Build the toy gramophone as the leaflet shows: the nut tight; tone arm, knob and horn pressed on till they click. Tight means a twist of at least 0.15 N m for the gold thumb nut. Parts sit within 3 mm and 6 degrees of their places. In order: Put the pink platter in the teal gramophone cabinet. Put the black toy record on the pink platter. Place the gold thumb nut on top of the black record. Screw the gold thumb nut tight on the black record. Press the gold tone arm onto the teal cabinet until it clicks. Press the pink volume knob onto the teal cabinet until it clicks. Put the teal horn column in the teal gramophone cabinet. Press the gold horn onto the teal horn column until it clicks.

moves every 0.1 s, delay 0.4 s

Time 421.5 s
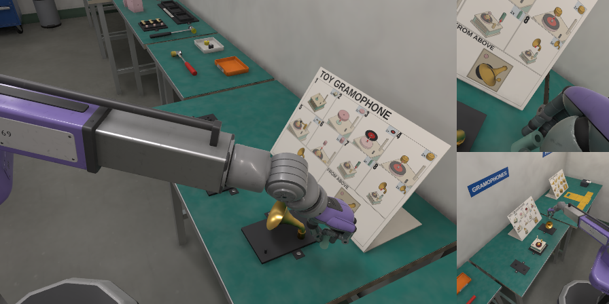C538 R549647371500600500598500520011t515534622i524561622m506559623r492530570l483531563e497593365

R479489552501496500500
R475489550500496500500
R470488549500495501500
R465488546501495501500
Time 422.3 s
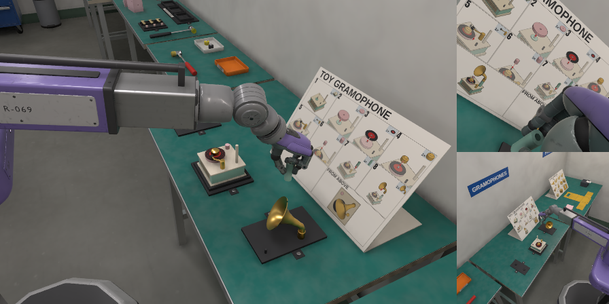C538 R531636411500600499595500531010t515535621i524561622m506559623r492530569l483531561e481583397

R462492538500496501500
R466495536500496501500
R474501528501496500500
R484510518
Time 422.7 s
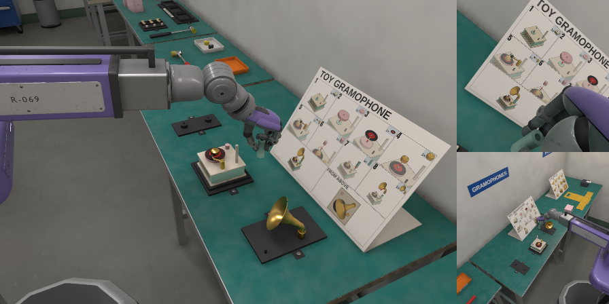C538 R515632428501600500593500536010t515535621i524561622m506559623r492530569l483531561e466580409

R493513507
R498507502
hold
hold
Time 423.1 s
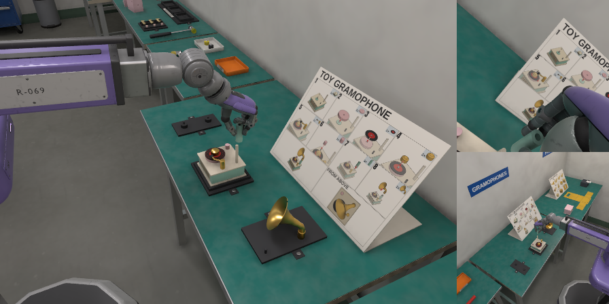C538 R504633440501600499592500540010t515535621i524561622m506559623r492530569l483531561e456580417

hold
Rt499504499i500497499
hold
R499500498
hold
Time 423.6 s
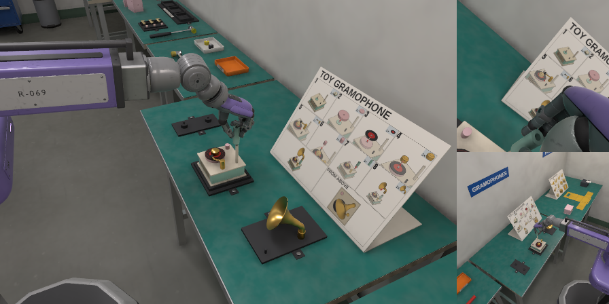C538 R504634440500600500591500540010t515535621i524561622m506559623r492530569l483531561e456582417

hold
R500499499
hold
hold
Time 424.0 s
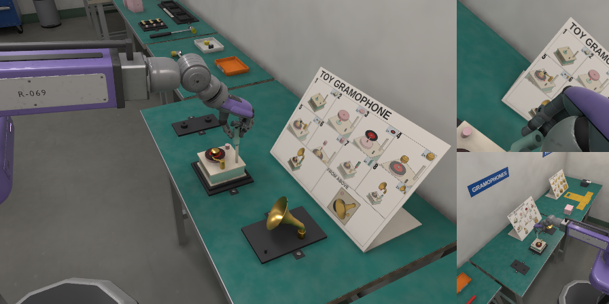C538 R504635440500600500591500540010t514534622i524560622m506559623r492530569l483531561e456582417

R501502499
R502504499499499500500
R502504499
R501502499500500500500
R500501499
R500501499
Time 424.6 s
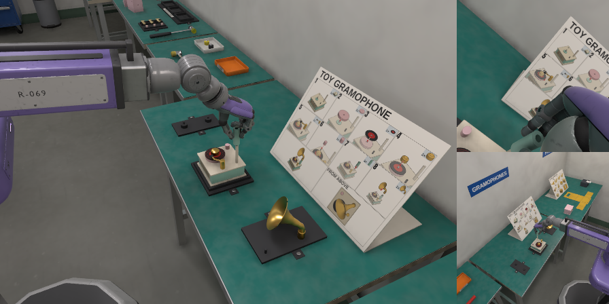C538 R504636440500600500591500541010t514534622i524560622m506559623r492530569l483531561e457583417

R500502500
R500502500
Rt501505498
hold
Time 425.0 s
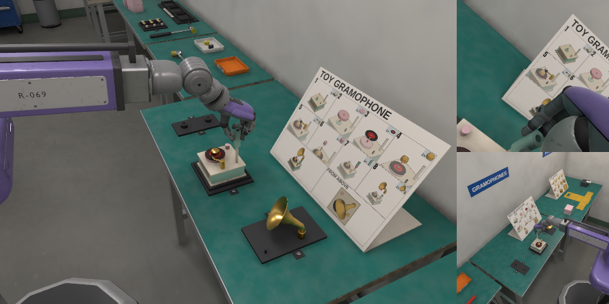C538 R505637440500600500591500541010t514534622i524560622m506559623r492529569l483531561e457583417

hold
R499506499501500498500
R498512499501500497500
R498519499501500497500
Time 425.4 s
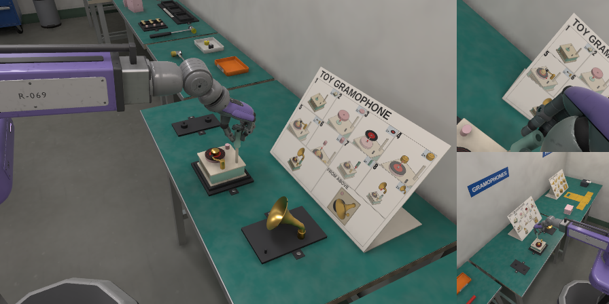C538 R505637440500600499591500541010t515535621i524560622m506559623r492530569l483531561e457584417

R499521499
R500523499
R500521499
R500517500
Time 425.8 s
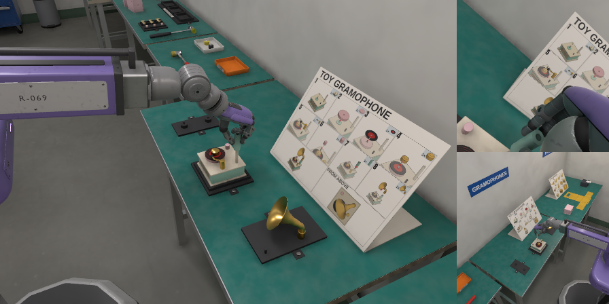C538 R504641440503600500591497541010t515535621i524561622m506559623r492530569l483531561e455588417

R500512500
R500506500
hold
hold
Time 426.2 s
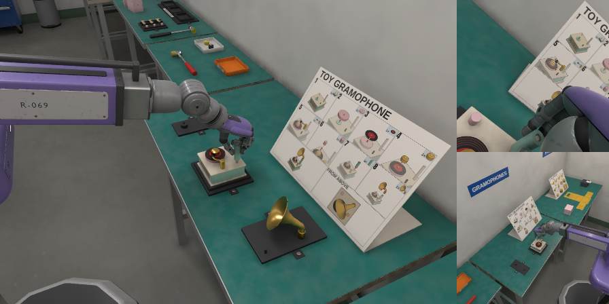C538 R504650440503600501591497541010t515535621i524561622m506559623r492530569l483531561e456595417

Rt501504499i499499500
Rt500501500m500499500r500500499
Rt500499500i501500500m500501500r500499500l501500500
Ri501501500r499500500l499500500
Rt500499500m500501500r500501500l499500500
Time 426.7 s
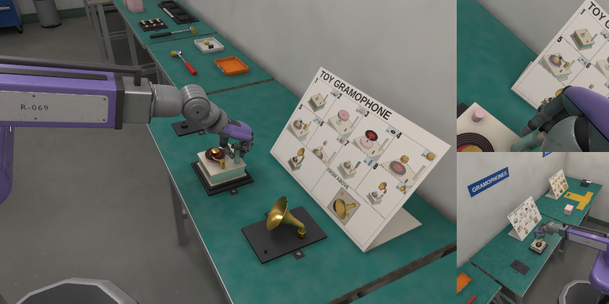C538 R504652440504600501591497541010t515534621i524561622m506559622r492530569l483531561e456597417

Rt500499500i500502500m500502500r500501500l501500500
Rt500497500i500503500m500503500l501500500
Rt500493500i500508500m500509500r500500502l500500502
Rt500493500i499509500m500509500r499501503
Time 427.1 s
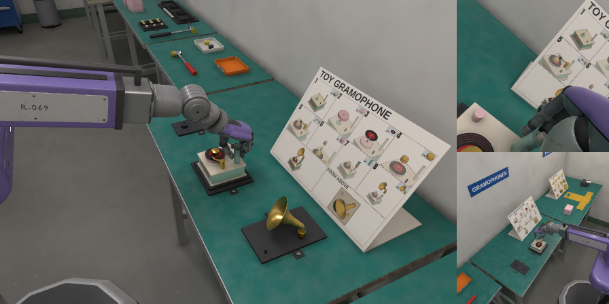C538 R504652440504600501591497541013t515533621i525561622m506560623r492529569l482531561e456597417

Rl500500502
Ri499502500r499501503l500500502
Rr500501503l500501502
Rt500499501i500499501r500501503l500501502
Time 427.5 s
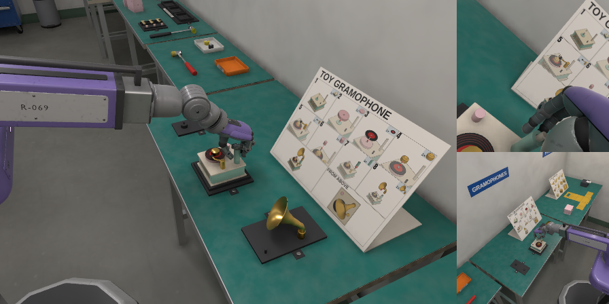C538 R504652440503600501591497541027t515527621i524569622m506568623r492530571l482531562e456597417

Ri500500501r500500504l500501506
hold
Rl500501504
hold
hold
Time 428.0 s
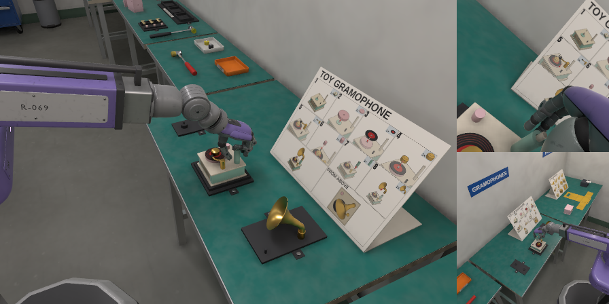C538 R504652440503600501591497541031t515524622i524571623m506571623r491532576l482532566e456597417

R499489499l500500501
R499478497500499499500
R504469489500495496500
R512468479499491492500
R521474465499487488500
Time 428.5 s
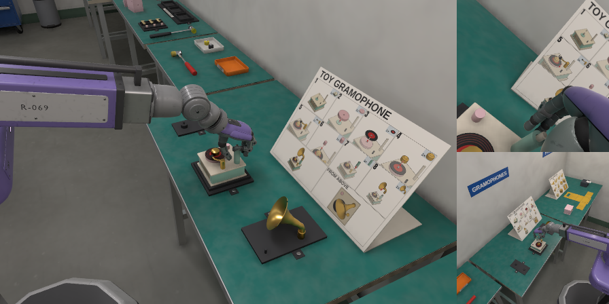C538 R504651440503600501591497541032t515524622i524571623m506571623r491531578l482532570e456596417

R526483455499484486500
R529490449498483485500
R530492448498483485500
R529493449498483485500
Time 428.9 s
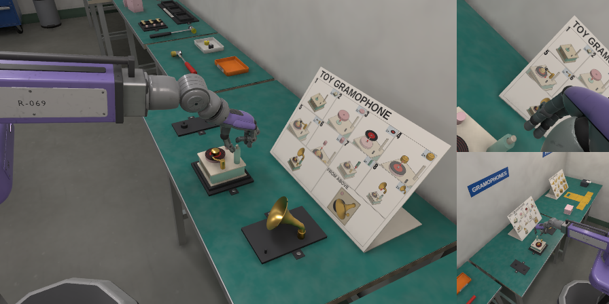C538 R509639433513599500586489551032t515524622i524571623m506571623r491531578l482532570e457588409

R529492450498482485500
R530491451496483490500
R531492452494484497500
R531500453492484502500
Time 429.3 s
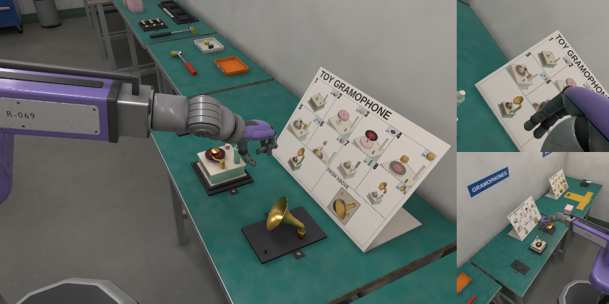C538 R521636413532595504568475569032t515524622i524571623m506571623r491531578l482532570e464590388

R529511454491484504500
R522528466491485505500
R514542480491486505500
R506544492492488505500
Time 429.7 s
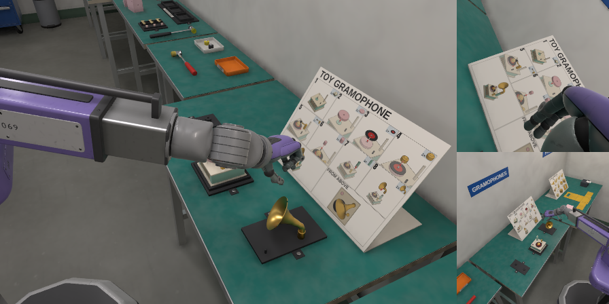C538 R534633394538593505548476584032t515524622i524571623m506571623r491531578l482532570e480589369

R501535498494491503500
R499520500497495502500
hold
hold
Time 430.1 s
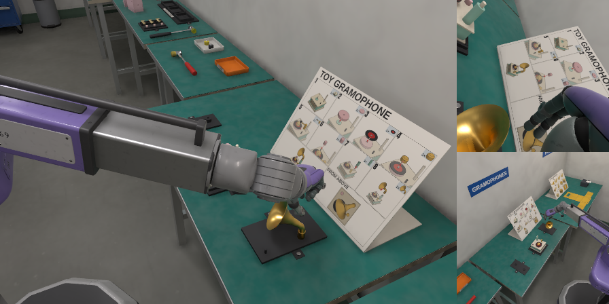C538 R540648384531595501531488594032t515524622i524571623m506571623r491531578l482532570e495597360

hold
hold
hold
R499499501
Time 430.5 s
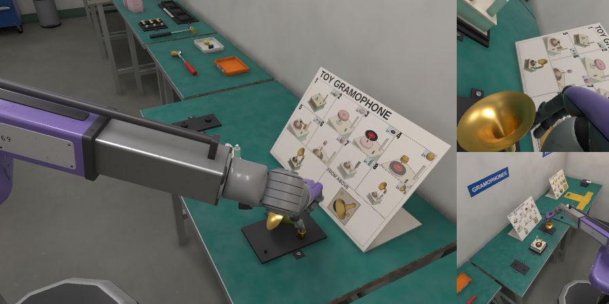C538 R540653384529596500527491596032t515524622i524571623m506571623r491531578l482532570e497601360

hold
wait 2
R503506499500500505500
R506514499500500510500
R508521499499500514500
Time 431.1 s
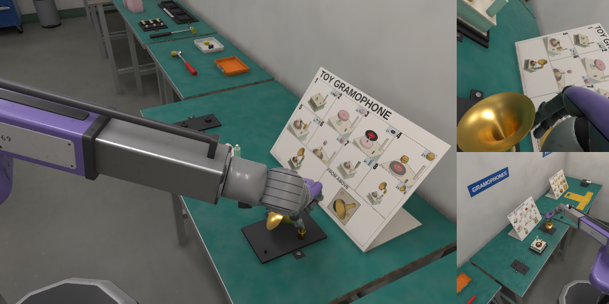C538 R540653384529596500527492596032t515524622i524571623m506571623r491531578l482532570e497601360

R508523500499500516500
R506523499500500515500
R504521499500500513500
R501517499500500508500
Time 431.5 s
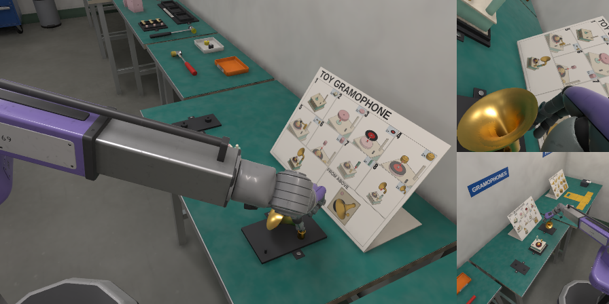C538 R541658384518598500528495596032t515524622i524571623m506571623r491531578l482532570e504604360

R499512499
hold
R499501500
hold
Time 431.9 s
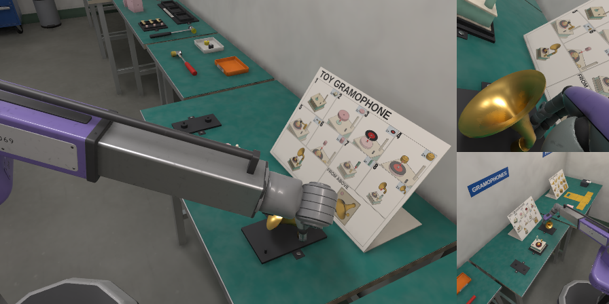C538 R543667384501600500528500596032t515524622i524571623m506571623r491531578l482532570e514610360

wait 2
R498499500t500504500i500494500m500497501
Rt500508499i500491499m500494500
Rt500511500i500492499m500491500
Rt500505500i500494499m500494500
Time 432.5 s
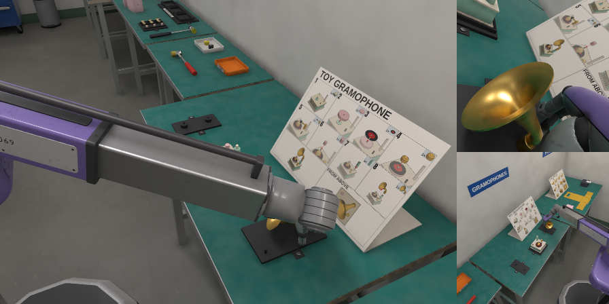C538 R543668384500600500528500596032t515524622i524571623m506571623r491531578l482532570e514612360

Rt500504500m500495500
Rt500499500m500496500
Rt501502499i500502500m500499499
Rt501507498i499500500m500498499r500499497l501500498
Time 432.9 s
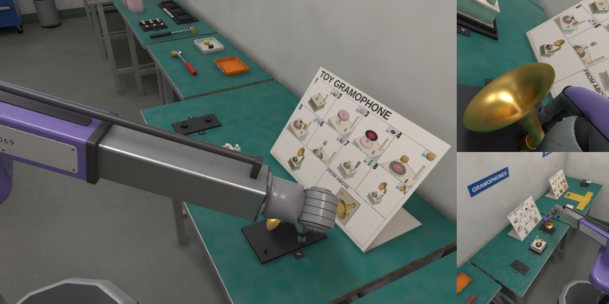C538 R542668384500600500528500596014t515533622i524562622m506562623r491531578l482532570e514612360

Rt501510496i499498499m500497498r500499496l502499496
Rt501506498i500499500m500499499r500499496
Rm500499500r500499496l501499496
R499499501i500498500m500498500r500499496l501499497
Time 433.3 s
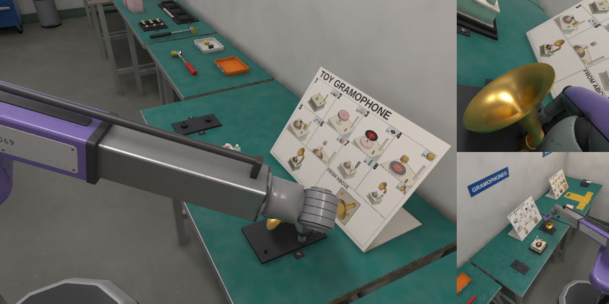C538 R542668384500600500528500596013t515533622i523562622m506560622r491531578l482532570e514612360

Rt501506498r500499496l501500497
R499498501t501508498i500497500m500497499r500499496l501500497
R499495500t501509497r500499496l501500497
R499491500r500499496l501500497
R499488500r500499496l500500497
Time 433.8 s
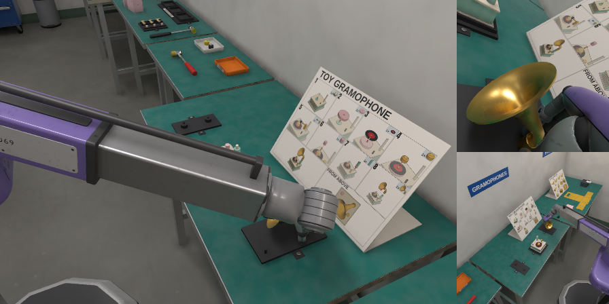C538 R542668384500600500528500596011t515534622i523561623m506559622r492529572l483530563e514612360

R498484502r500500496
R496479506501499501500r500500496l500500498
R490476515t501507498i499497499m500497498
R481476526501498501500
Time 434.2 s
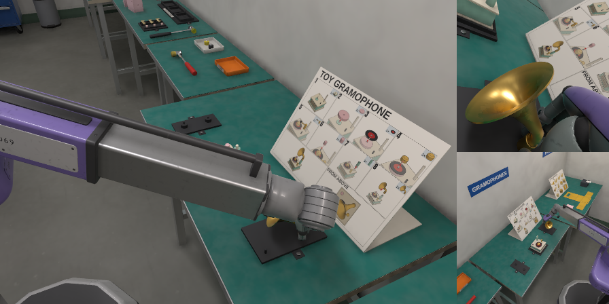C538 R542666384500600500528500596010t515535621i524561623m506559622r492528568l483530559e514610360

R474477536501498501500t501508498i499495499m500495498r500501498
R470478542501497502500
R469479544501497502500
R467478545501497502500
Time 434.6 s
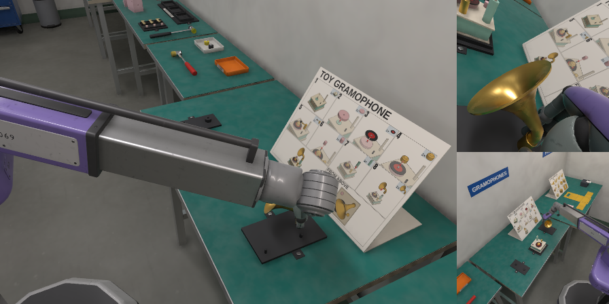C538 R539658390499600500527500596010t515535621i524562623m506559622r492528565l483530557e511602365

R468477545501498502500
R469477545502498502500
R471478544502498502500
R471479544502497502500
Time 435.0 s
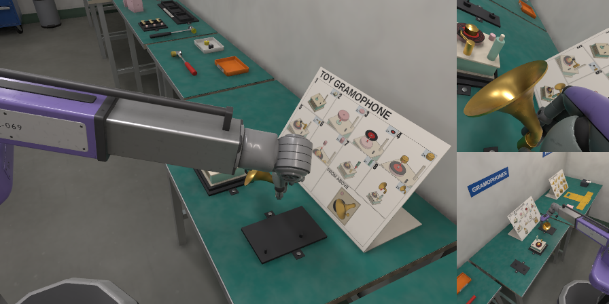C538 R527649407497600501523500597010t515535622i524561623m506558622r492529564l483531557e500595379

R472482543501497502500
R471484542501498502500
R475492534501498502500
R483504522
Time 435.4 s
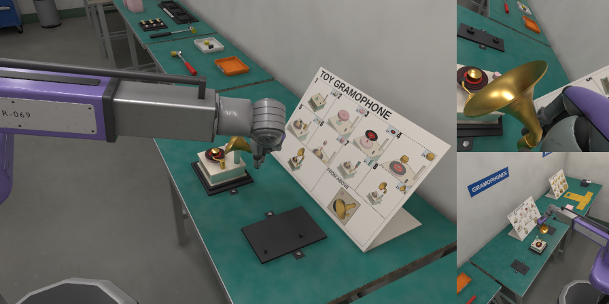C538 R515641425495600502520499598010t515535622i524561623m506558622r492529564l483531557e490588393

R492511510
Rm500497499r500500498
R499502500501500500500
hold
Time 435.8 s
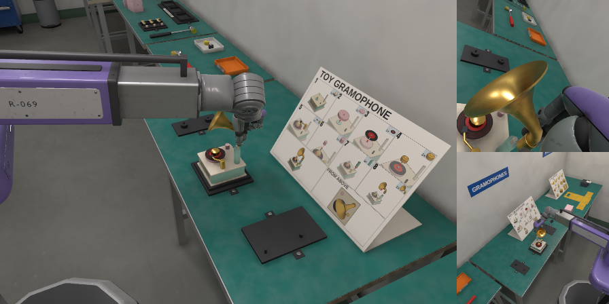C538 R505638439493600503518499598010t515535622i524561623m506558622r492529564l483531557e483586405

hold
hold
hold
hold
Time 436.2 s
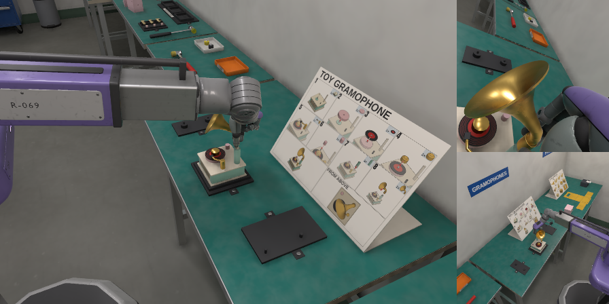C538 R504640440492600504518498598010t515535622i524561623m506558622r492529564l483530557e483587405

R499499498
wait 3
R501500500502502500500
R501500499503505499500
R501501499
R500501499
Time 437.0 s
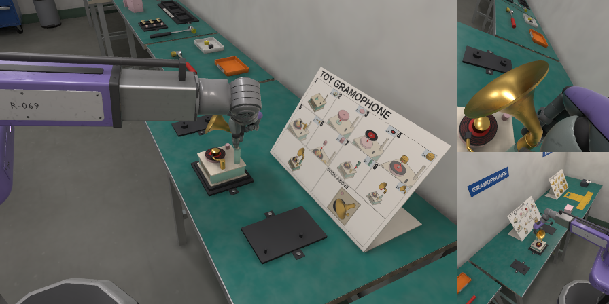C538 R504640439492600504518498598010t515535622i524561623m506558622r492529564l483530557e482587405

R500502500
hold
R499501500
R500502499
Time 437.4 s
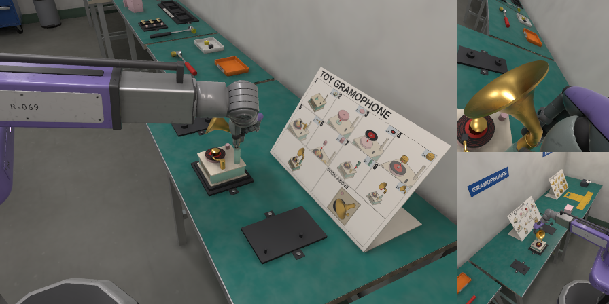C538 R505641439493600506522495597010t515535622i524561623m506558622r492529564l483530557e481589404

hold
hold
hold
R499503500499501499500
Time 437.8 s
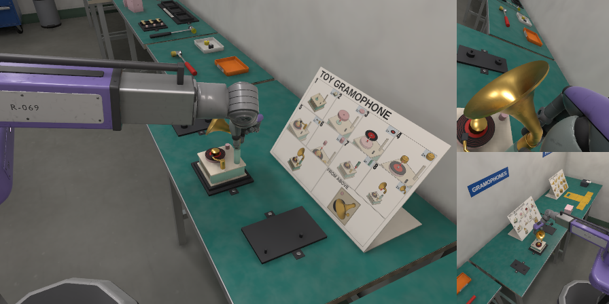C538 R505641439493600507522495597010t515535622i524561623m506558622r492529564l483530557e481589404

R499506500498501498500
R499505500498500498500
R499501499
hold
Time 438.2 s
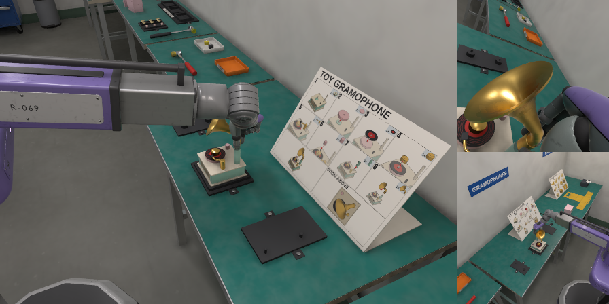C538 R505642439494600506522495597010t515535622i524561623m506558622r492529564l483530557e481590404

hold
hold
R499500499
R499501499
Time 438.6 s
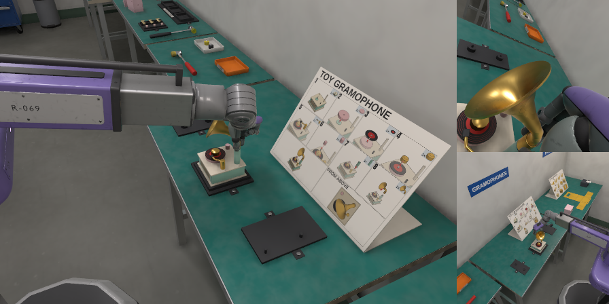C538 R505643439496600504522497597010t515535622i524561623m506558622r492529564l483530557e480590405

R499502499
R499502499
R499502499
hold
R500502499
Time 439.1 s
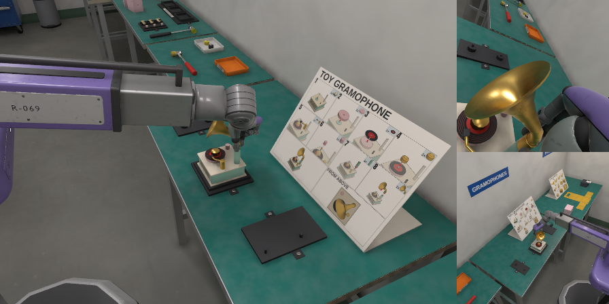C538 R505644439496600504522497597010t515535622i524561623m506558622r492529564l483530557e480591405

hold
R500500498
R499498498
R499497499
R499496499
hold
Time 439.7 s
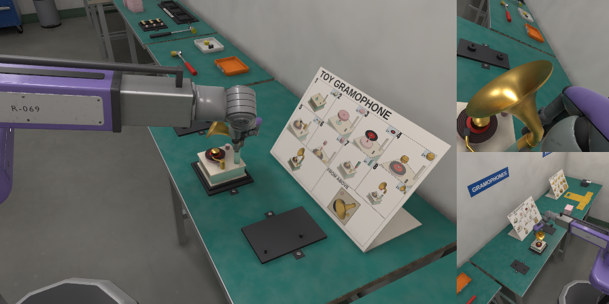C538 R505644439496600505522497597010t515535622i524561623m506558622r492529564l483530557e480591405

hold
hold
R500499499t500504499i500498500m500498500r500500499
R500500499t500501500i500501500m500501500r500500499
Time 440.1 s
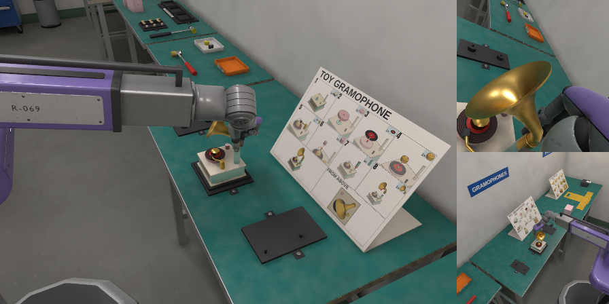C538 R505643439496600504522497597010t515535622i524561623m506559622r492529564l483530557e480591405

Rt500499500r499500500
R499500499r499500500
Rt500499500i499500500m500500499r500500499
Rt500498500i500501500m500501500r500500499
Rt500495500i500505500m500505500r500500501l500500501
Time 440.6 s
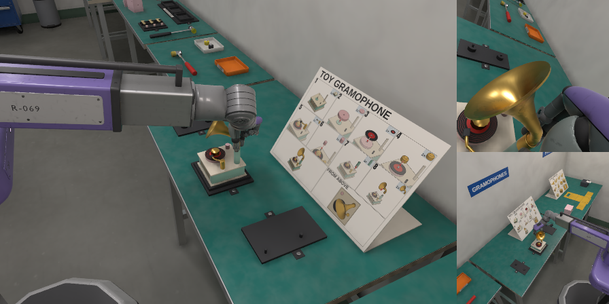C538 R505644439496600504522497597012t515534622i524563623m506560623r493529564l483530557e480591405

R500498499t500492500i500509500m500511500r500501506l500501505
R504492498t500492500l500499507
R508485497i500503499m500505500r499500503l500501507
R513475494r499501507
R516468490500500498500i500499500r499502507l500501503
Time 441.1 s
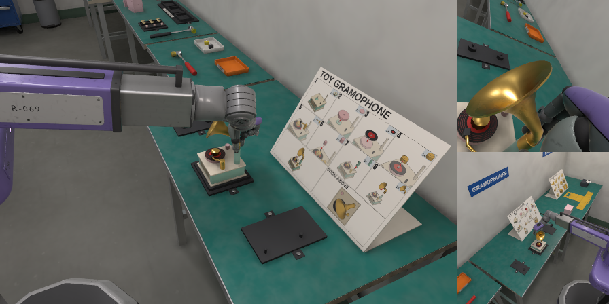C538 R505644439496600504522497597020t515531622i524567623m506564623r492529565l483530557e480591405

R515463482500499493500l500501502
R511463474500498488500r500501503l500501506
R503467465500497485500l500501505
R496473457500497485500
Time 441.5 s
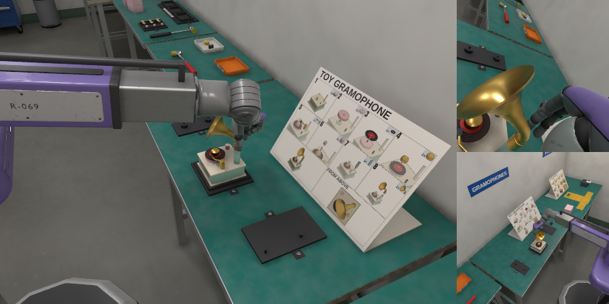C538 R509637438496600504522497597032t515524622i524571623m506571623r492530574l482531565e484584403

R491479455499497486500
R490483458499497487500
R492487466499497489500
R494491475500498492500
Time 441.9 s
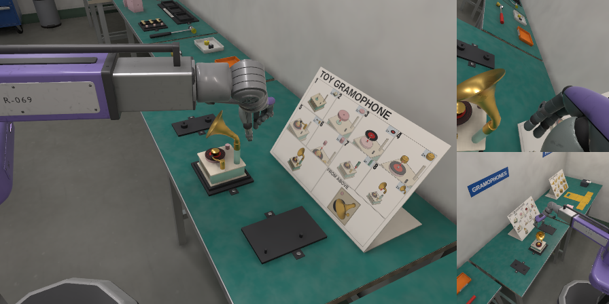C538 R513623427512599505518493598032t515524622i524571623m506571623r491531578l482532570e479574392

R497495486500499496500
hold
hold
hold
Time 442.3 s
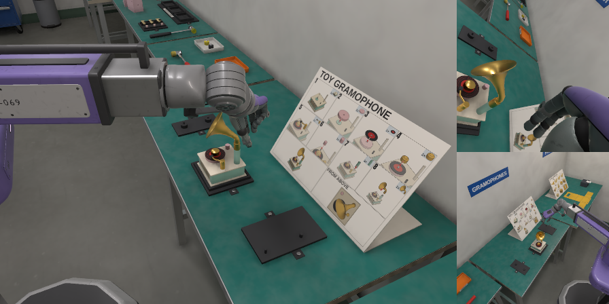C538 R510617411528596505513491599032t515524622i524571623m506571623r491531578l482532570e470570380

R500499500
hold
R500499500
hold
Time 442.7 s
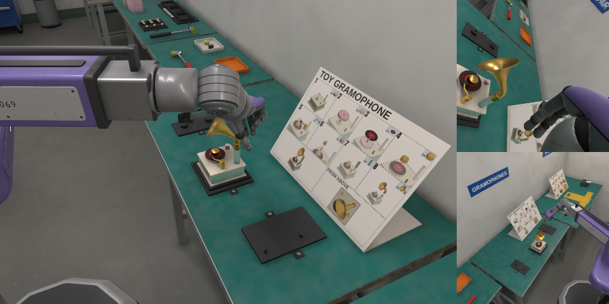C538 R510616409530595505513491599032t515524622i524571623m506571623r491531578l482532570e470570379

R500499500
hold
hold
hold
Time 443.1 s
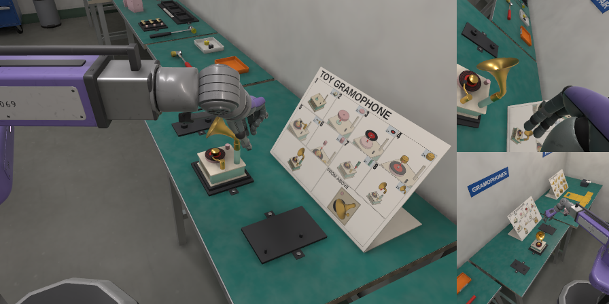C538 R510616409530595505513491599032t515524622i524571623m506571623r491531578l482532570e470570379

hold
hold
hold
